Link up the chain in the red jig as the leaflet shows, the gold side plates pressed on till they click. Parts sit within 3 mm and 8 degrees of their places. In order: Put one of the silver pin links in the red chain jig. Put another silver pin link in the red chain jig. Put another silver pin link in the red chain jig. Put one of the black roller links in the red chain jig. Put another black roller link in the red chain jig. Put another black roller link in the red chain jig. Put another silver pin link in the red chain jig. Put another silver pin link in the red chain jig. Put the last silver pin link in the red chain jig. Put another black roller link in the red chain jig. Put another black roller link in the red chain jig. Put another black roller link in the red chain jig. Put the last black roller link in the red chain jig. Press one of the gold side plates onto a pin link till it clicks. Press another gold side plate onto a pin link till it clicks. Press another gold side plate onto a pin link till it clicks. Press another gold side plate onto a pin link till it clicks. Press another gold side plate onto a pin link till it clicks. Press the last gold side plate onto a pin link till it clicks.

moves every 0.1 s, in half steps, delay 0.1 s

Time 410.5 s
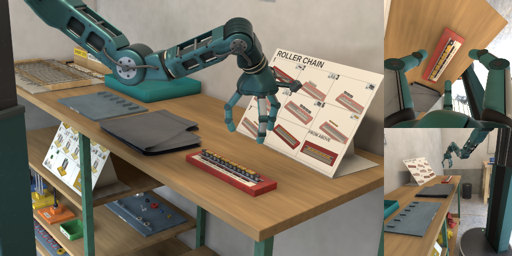C519 R540601537500600500422500437094t500445652i548528653m453527653e467564544

hold
hold
hold
hold
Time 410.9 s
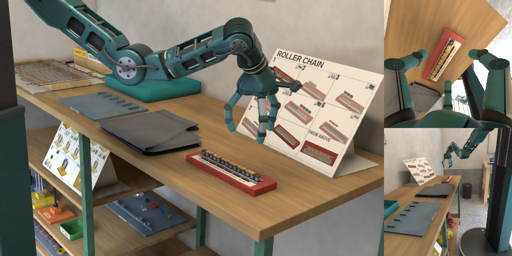C519 R540601537500600500422500437094t500445652i548528653m453527653e467564544

hold
hold
hold
hold
R500500500
done
